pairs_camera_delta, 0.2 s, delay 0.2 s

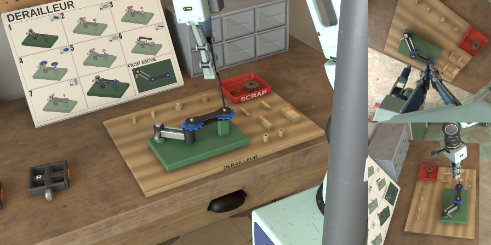R 56 -114 1075, 21 85 48, 37 -53 76, 3. Base. Camera 1555, -9 -84 -53

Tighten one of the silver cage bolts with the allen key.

position x=+13 y=-2 z=-3 rotation rx=+4.3 ry=+6.5 rz=+11.7 grip=-3 | base forward=+0 left=+0 turn_left=+0.0
